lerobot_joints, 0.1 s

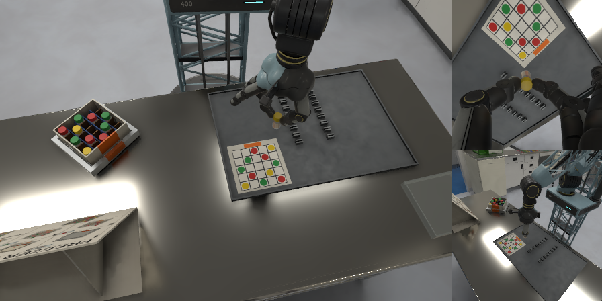R joints -65 36 -58 120 44 47 109, 577 174 994, 1 0 -100, -63 -78 0, 14, tips 0 -20 175, 30 109 169, 0 17 177, -30 111 168. Torso joints 531. Camera 1022 31 1583, -51 2 -86, 4 100 0
{"j1.pos": -65.0, "j2.pos": 36.4, "j3.pos": -58.4, "j4.pos": 120.4, "j5.pos": 43.6, "j6.pos": 47.3, "j7.pos": 108.9, "grip.pos": 9, "thumb_x.pos": 0.0, "thumb_y.pos": -20.3, "thumb_z.pos": 175.1, "index_x.pos": 30.3, "index_y.pos": 108.6, "index_z.pos": 169.3, "middle_x.pos": 0.0, "middle_y.pos": 17.1, "middle_z.pos": 177.3, "ring_x.pos": -30.3, "ring_y.pos": 110.9, "ring_z.pos": 168.0, "t1.pos": 530.9}

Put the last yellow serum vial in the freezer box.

{"j1.pos": -61.6, "j2.pos": 33.6, "j3.pos": -60.5, "j4.pos": 124.0, "j5.pos": 41.7, "j6.pos": 46.2, "j7.pos": 103.4, "grip.pos": 0, "thumb_x.pos": 0.0, "thumb_y.pos": -5.3, "thumb_z.pos": 169.0, "index_x.pos": 30.3, "index_y.pos": 100.7, "index_z.pos": 173.8, "middle_x.pos": 0.0, "middle_y.pos": -7.0, "middle_z.pos": 167.3, "ring_x.pos": -30.3, "ring_y.pos": 103.3, "ring_z.pos": 172.5, "t1.pos": 529.9}
